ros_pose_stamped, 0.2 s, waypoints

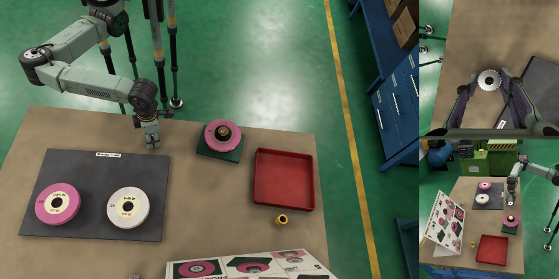R 623 290 21, 0 0 -100, 87 50 0, 44. Camera 1104 543 951, -49 -5 -87, -22 97 7
pose: {position: {x: 0.6232, y: 0.2896, z: 0.0213}, orientation: {x: -0.501, y: -0.865, z: 0.000, w: 0.000}}
gripper: {position: 0.0442}

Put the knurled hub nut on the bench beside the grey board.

pose: {position: {x: 0.6231, y: 0.2905, z: 0.0193}, orientation: {x: -0.501, y: -0.866, z: 0.000, w: 0.001}}
gripper: {position: 0.0564}
